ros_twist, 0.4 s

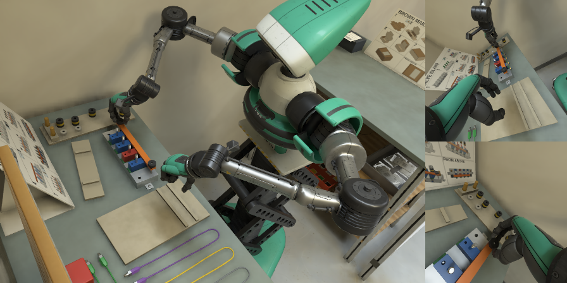R 476 -301 933, 2 1 -100, 40 -92 0, 17, tips 6 31 123, 24 62 125, 6 64 126, -10 42 56, -22 42 51. L 445 92 1012, 1 -1 -100, -28 96 -1, 34, tips 15 -23 124, 23 -71 125, 6 -71 125, -10 -40 66, -21 -39 60. Base. Camera 800 638 1801, -46 -57 -68, -85 50 16

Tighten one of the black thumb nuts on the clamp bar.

right_twist: {linear: {x: 0.000, y: 0.000, z: 0.000}, angular: {x: 0.00, y: 0.00, z: 0.00}}
right_gripper: {position: 0.025}
right_thumb: {thumb_x: -0.006, thumb_y: -0.023, thumb_z: 0.001}
right_index: {index_x: 0.002, index_y: 0.017, index_z: 0.002}
right_middle: {middle_x: 0.000, middle_y: 0.017, middle_z: 0.000}
right_ring: {ring_x: 0.000, ring_y: 0.000, ring_z: 0.000}
right_little: {little_x: 0.000, little_y: 0.000, little_z: 0.000}
left_twist: {linear: {x: 0.000, y: 0.000, z: 0.000}, angular: {x: 0.00, y: 0.00, z: 0.00}}
left_gripper: {position: 0.034}
left_thumb: {thumb_x: 0.000, thumb_y: 0.000, thumb_z: 0.000}
left_index: {index_x: 0.000, index_y: 0.000, index_z: 0.000}
left_middle: {middle_x: 0.000, middle_y: 0.000, middle_z: 0.000}
left_ring: {ring_x: 0.000, ring_y: 0.000, ring_z: 0.000}
left_little: {little_x: 0.000, little_y: 0.000, little_z: 0.000}
cmd_vel: {linear: {x: 0.000, y: 0.000}, angular: {z: 0.000}}
